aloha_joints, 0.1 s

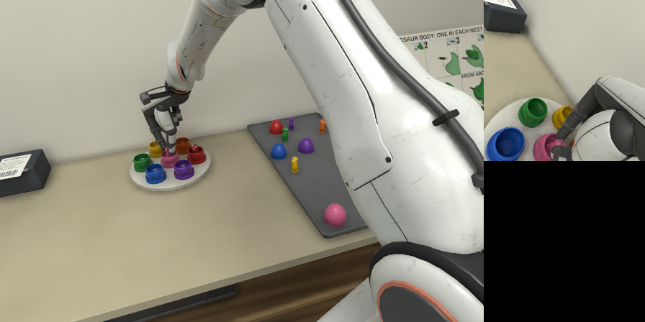R joints 8 44 79 20 28 -48, 820 -49 73, -1 0 -100, 98 18 -1, 1, tips 21 49 177, 23 80 179, 9 63 94, -14 59 84, -30 58 76. Torso joints 494. Base. Camera 42 215 521, 70 -47 -55, -59 -81 -6
[0.146, 0.774, 1.378, 0.358, 0.487, -0.832, 0.01, 0.021, 0.049, 0.177, 0.023, 0.080, 0.179, 0.009, 0.063, 0.094, -0.014, 0.059, 0.084, -0.030, 0.058, 0.076, 0.494, 0.000, 0.000, 0.000]

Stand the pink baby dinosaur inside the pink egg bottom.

[0.147, 0.781, 1.381, 0.381, 0.472, -0.849, 0.00, 0.022, 0.057, 0.175, 0.024, 0.073, 0.177, 0.009, 0.062, 0.094, -0.014, 0.060, 0.083, -0.030, 0.058, 0.077, 0.494, 0.000, 0.000, 0.000]
